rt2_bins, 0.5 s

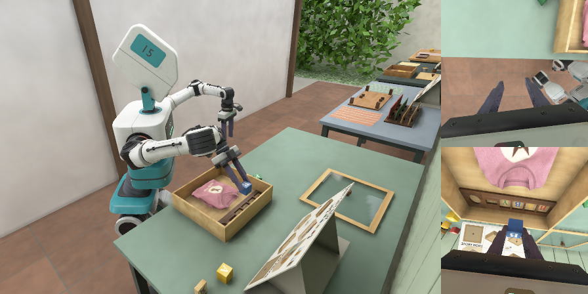R 468 -215 130, 49 -48 -73, 70 71 0, 39. L 425 231 136, 0 0 -100, -56 -83 1, 60. Base. Camera 352 -1090 801, 2 88 -48, 100 -4 -3

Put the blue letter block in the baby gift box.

0 132 126 94 128 128 131 197 128 128 128 128 128 128 136 128 128 128
